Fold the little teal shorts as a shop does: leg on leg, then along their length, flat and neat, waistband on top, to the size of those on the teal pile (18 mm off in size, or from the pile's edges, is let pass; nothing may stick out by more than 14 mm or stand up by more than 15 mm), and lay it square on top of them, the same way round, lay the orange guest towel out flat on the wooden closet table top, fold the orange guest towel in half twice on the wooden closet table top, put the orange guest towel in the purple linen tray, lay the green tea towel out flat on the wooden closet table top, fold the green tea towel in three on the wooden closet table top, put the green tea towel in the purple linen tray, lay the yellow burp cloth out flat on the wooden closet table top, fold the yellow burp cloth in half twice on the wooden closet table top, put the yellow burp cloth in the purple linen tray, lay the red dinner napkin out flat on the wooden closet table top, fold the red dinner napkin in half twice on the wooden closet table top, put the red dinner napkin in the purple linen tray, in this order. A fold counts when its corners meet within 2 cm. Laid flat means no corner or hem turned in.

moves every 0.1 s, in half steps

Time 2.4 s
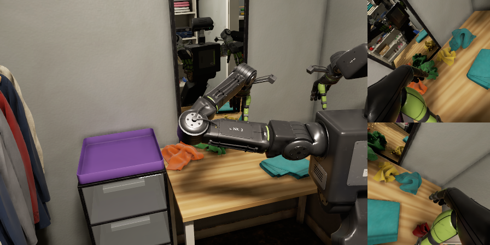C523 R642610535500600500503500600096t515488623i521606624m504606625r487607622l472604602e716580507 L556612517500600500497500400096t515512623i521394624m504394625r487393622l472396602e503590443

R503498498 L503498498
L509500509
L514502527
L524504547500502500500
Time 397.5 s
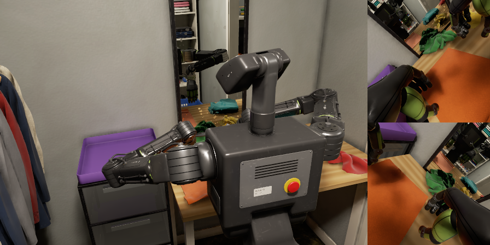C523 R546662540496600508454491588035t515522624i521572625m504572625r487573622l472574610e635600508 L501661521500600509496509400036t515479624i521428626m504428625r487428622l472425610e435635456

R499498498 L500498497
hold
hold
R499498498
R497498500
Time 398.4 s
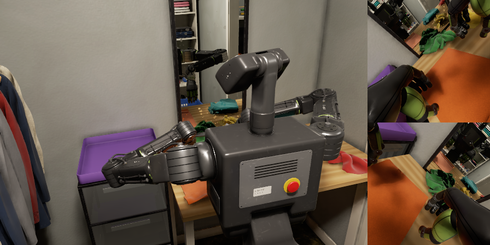C523 R546662541496600508454491588035t515522624i521572625m504572625r487573622l472574610e634600509 L501662521500600509496509400036t515479624i521428626m504428625r487428622l472425610e435635456

B483503501
L501496494502500499500 B468505501
B458507501
B457507501
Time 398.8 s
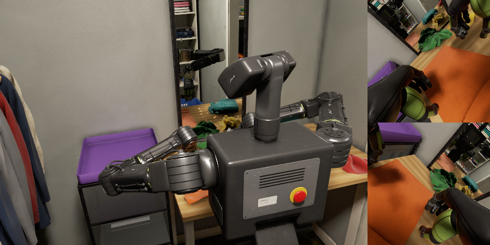C523 R546662526496600508453491588035t515522624i521572625m504572625r487573622l472574610e635599497 L502661506500600510496510401036t515479624i521428626m504427625r487428622l472425610e435635444

B465506502
B481503501
hold
L500506517
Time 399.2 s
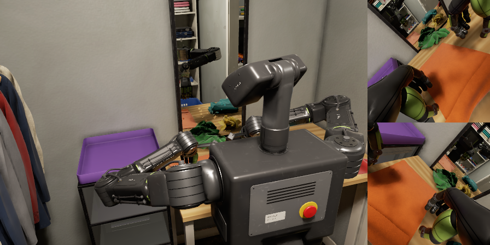C523 R546662519496600508453491588035t515522624i521572625m504572625r487573622l472574610e635600487 L501661499500600509496509401036t515479624i521428626m504427625r487428622l472425610e436635434

hold
R502496493
hold
hold
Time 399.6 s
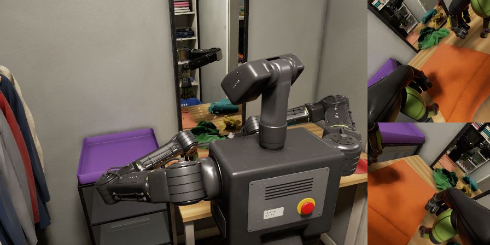C523 R546662519496600508453491588035t515522624i521572625m504572625r487573622l472574610e635600488 L502661499500600510496510401036t515479624i521428626m504427625r487428622l472425610e435635434

hold
hold
hold
R499520496499504498500t500501500i500498500m500498500r500498500l500499500 L500520497497494500500t500498500i500502500m500502500r500501500l500501500
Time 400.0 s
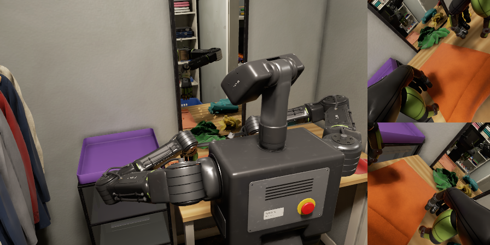C523 R546662520496600508454491588035t515522624i521572625m504572625r487573622l472574610e635600488 L502662500500600509497509400036t515479624i521428626m504428625r487428622l472425610e436635434

R496544491496508498500t501504500m500499500r500495500l500495500 L499546496496488501500t500495499i500504499m500501500r500505500l500505500
R493572490493512498500t500505500i500496500m500495500l500496500 L498574494493482500500t500495500i500505500m500504500l500504500
R491586491492514496500t500503500i500499500m500499500r500495500l500495500e465546513 L496588495492478499500t500496500i500505500m500505500r500505500l500504500
R490582490490516497500t501508498i499496499m500497499r500496500l500496500e464542512 L498584497489474498500i500504500r500505500l500505500
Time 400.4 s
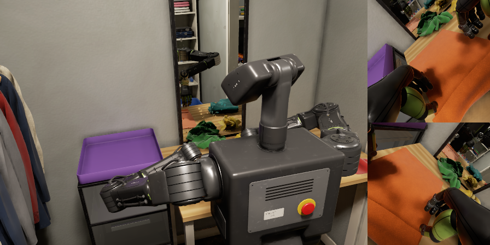C523 R545679518499600502462498592028t515526624i521569625m504569625r487567622l472569610e630608490 L501679499500600503511503401026t515474624i521433625m504432625r487433622l472430610e438642433

R494566492492516496500t500504500i500495500m500495500r500495500l500495500e469536508 L499568498489474498500t500497500i500505500m500505500r500504500l500505500
R499546496495510496500i500496500e478526504 L499546498494482499500t500497500m500505500r500503500l500504500
R502534496497506500500t499501501i500497500m500496500r500498500e488520501 L499532496497492500500t500496500
R502524496t500501500i500499500m500499500 L500524497t500496499i500503499m500501499
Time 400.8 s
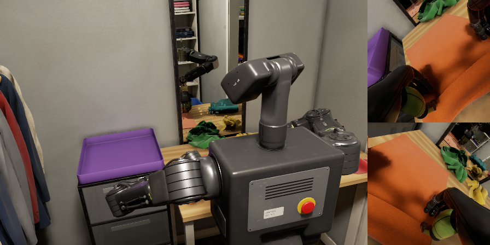C523 R544689517500600498469502595018t515530624i521564625m504564625r487563622l472565610e625614491 L501689499501600498522498403018t515470624i521438625m504438625r487437622l472435610e442647432

R500520497500500500500t501507498i500496499m500498499 L502520499t501489497i500507498m500502499
R499512498t500502499i500499500m500499500r500497500l500498500 L500514500t500498500i500502500m500501500r500506500l500506500
R499510498t501507498i500497499m500498499r500496500l500496500 L499510498t500495499i500503500m500502500
Rt501512497i500495499m500497499 L500506497t500491497i500504498m500503499
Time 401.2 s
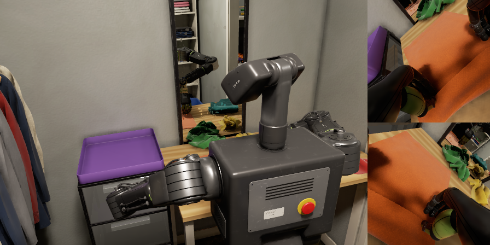C523 R544691516500600498468502595012t515535623i521561624m504562624r487560622l472562610e624616491 L501691499501600498522498402008t516464623i520442625m504439625r487442622l472440610e442648431

R502504499t502514496m500497499 Lt499505502i501496501m500499501r500496500l500496500
Ri500496499m500497499 Lt499508503i501493502
Rt500504499m500498500r500498500l500498500 Lt499511503i501492502m500497501
Rt499498501i499500500 Lt499510503i500494501
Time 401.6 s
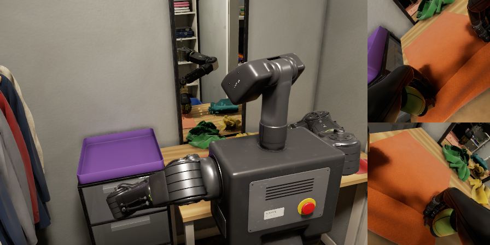C523 R544692517500600498468502595000t516545620i521557623m504559624r487558622l472560610e624616491 L501691499501600499522498402012t515465624i521438625m504438625r487438622l472435610e443648431

Rt499495502i500502501m500500501 Lt499510502
Rt499494502r500499500l500499500 Lt499510502
Rt499493503i500502501r500499500 Lt499510501i500499500
Rt499493503i500502501 Lm500501500
Rt499493503i500502501l500499500 Lt499509501i500500501
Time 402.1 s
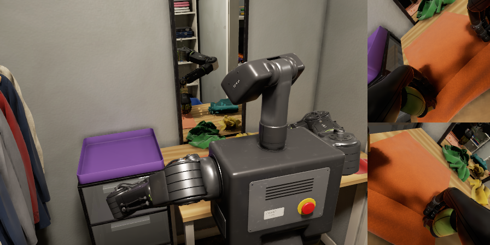C523 R544691517500600498468502595002t516542622i521559624m504559624r487556622l472559610e624616491 L501691499501600499522498402017t515468624i521436625m504437625r487438622l472435610e443648431

Lt500511501i500498500m500498500r500498500l500498499
R504504492t500492502i500503501m500502501r500502500l500502500 L501504492
R506504488t499489502i500505501m500505501r500507500l500507500 L502506486t500514501i500493499m500494500r500494500l500494500
R509504481t499483502i500511501m500511501r500512500l499513500 L504506482t500513501i500492500
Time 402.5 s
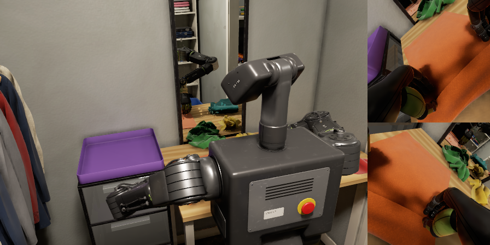C523 R544691516500600499468501595006t516540622i521561625m504561625r487559621l472561610e624616491 L501691498501600499522498402022t515473624i521435625m504436625r487435622l472433609e442648431

R512504476t499487502i500506500m500506500r500508500l501507500 L505506479t500516501i500490500m500491501r500493500l500493500
R511504475t500476502i500515500m500515500r500510500l500511500 L505506479t500516501i500491501m500491501r500495500l500495500
R511504477t500482502i500508500m500508501r500504500l500504499 L503506480t500518500i500490500m500489500r500493500l500493500
R509504479t500470500i500520499m500519500r500512500l500513499 L501506482t500517500i500491500m500489500r500494500
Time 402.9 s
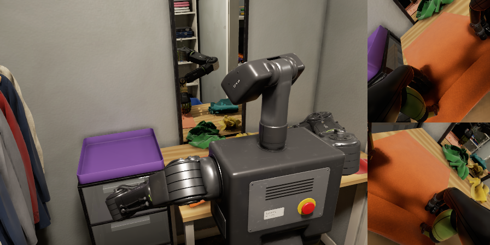C523 R546691512500600499468501595032t516526624i521573625m504573625r487571622l472573610e626617490 L502691495501600499522498402042t515482624i521424625m504426625r487427622l472425609e442649430

R507504480t499479500i500511499m499510500r500506500l500505500 L503506483t500518499i500490499m501489499r500493500l500494500
R507504482t499469497i500520498m499520498r500513500l500515500 L503506483t499516499i500491499m501490500r500495500l500495500
R507504482t500475497i500515499m500516499r500511500l500507500 L504506485t500518498i500489499m501488499r500492500l501495500
R507504485t500474496i500510501m500520498r500514500l501510498 L502504486i500491500m500490500l500496500
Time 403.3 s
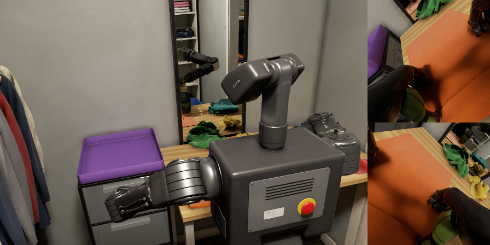C523 R547691509500600498468502595078t516498623i521593624m503591624r487584622l472587610e627617490 L502691493501600498522498403066t516495624i521413624m505415624r487419622l473418609e442650429

R506502488t500481496i500507501m500518498r500512500l500508497 L503504488i500497500m500494500r500500499l500499500
R505502489t499487497i500507500m500517498r500511500l500509497 L502504489t499497501i500501501m499499501r500495500l500495500
R504502492t499491498i500508500m501514499r500510500l500508497e498496501 Lt499496501i500505501m499501501r500501500l500499500
R502502493t499496499i501508499m501501502r500509500l500507497 L501502492i500503501m499500501r500498500l500498499
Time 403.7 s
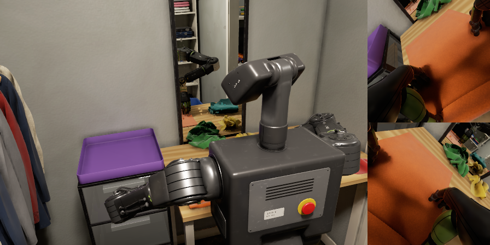C523 R548692507500600499468501595096t515479619i521602625m504611622r487599622l472597606e628617490 L503691491501600499522498402074t515499624i521410625m504410625r487414622l473413610e442650428

R502500493i501508497m500496503r500508500l500507496 Lt500501501i500498501m500497501r500495500l500495498
Rt500499499i501506497m500494503 Lt500503500i500495500m500495500r500490500l500491498
Rt500503501m500495502 L499506496i500494500m500495500l500495499
Rt500508504i500504498m500495502 Lt499504500
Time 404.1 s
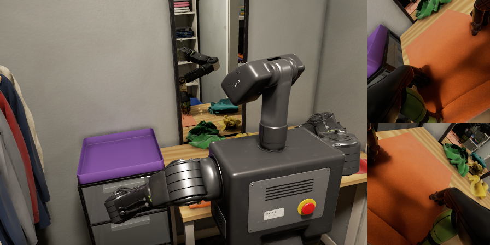C523 R548692506500600499468501595096t515479619i521606624m504609625r487607622l473601604e628617490 L503691491501600499522498402075t516498624i521407626m504408625r487406622l473406607e442650428

Rt500509504m500495502 Li500496500m500496501l500498499
Rt500508503m500495501 L499504496t499505500m500495501
Rt500506502i500502499m499494501 Lt499506499i500498499
Ri500501500 Lt499507499m500495500l500500501
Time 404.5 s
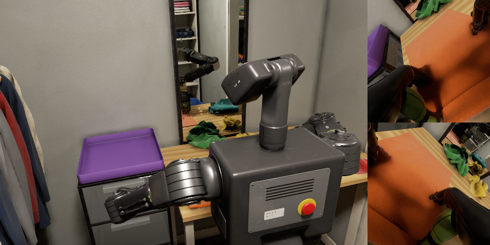C523 R548691506500600499468501595096t515486622i521606624m504607625r487607622l473601604e628617490 L503691491501600498522498402077t515498625i521405626m504407625r487406622l473404606e442650428

R500500497t500504501i500501500 L499502496t499507499m500495500l499500500
R500494497i500501500 L499496496t499507499i501500500
R500488497t500504501 L499490496t499507499i500501500m500495500l500499500e495490504
R500480497 L499480496
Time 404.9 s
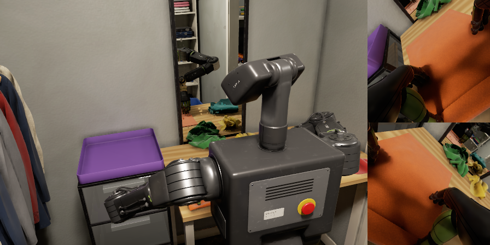C523 R548690506501600498468502595096t515490623i521606624m503603626r487607622l473602604e628616490 L502690491501600498522498402086t515504624i521405625m504402625r487406622l473406607e441648429

R499470496t499500500m501501499 L502470496t499500500i500503501r500503500l500501500
R500462497t500498499m501503499 L502462496t501491501i500505501m500502500r500504500l500503501
R502458499t500497499 L502458499t501496501i500500501m500504500r500499500l500499500
R502462499m500502500 L500460500t501494501i500503500m500501500r500502500l500501501
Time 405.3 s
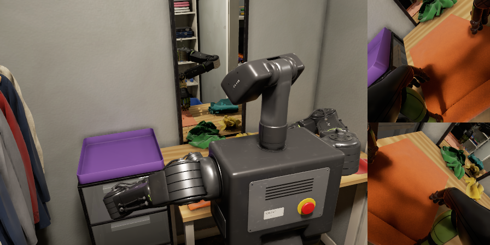C523 R548683506500600498468502595096t515489623i521606624m504606625r487607622l473602604e629613490 L502683490501600498522498402079t515500625i521408626m504404625r487408622l473407608e441647430

R500470500 L499470498t500501500i500498500m500502500r500497500l500498499
R499482498 L502482499
hold
Ll499496499
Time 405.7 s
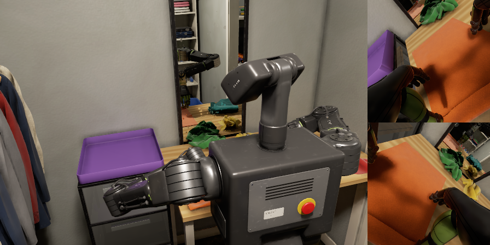C523 R547679506500600498468502595096t515488623i521606624m504606625r487607622l473602603e630611490 L503679490501600498522498402079t515500625i521406626m504405625r487406622l473408608e441646432

hold
hold
hold
Rl499502499 L499500498
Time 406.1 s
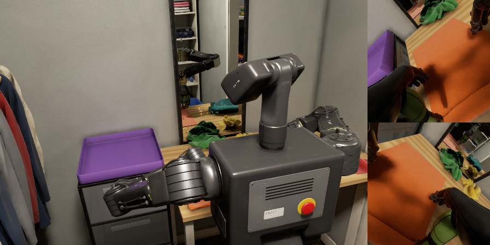C523 R547679506500600498468502595096t515488623i521606624m504606625r487607622l473602603e630611490 L503679490501600498522498402079t515500625i521406626m504406625r487405622l472404607e441646432

R502498499
hold
L499498498
hold
hold
L500498497
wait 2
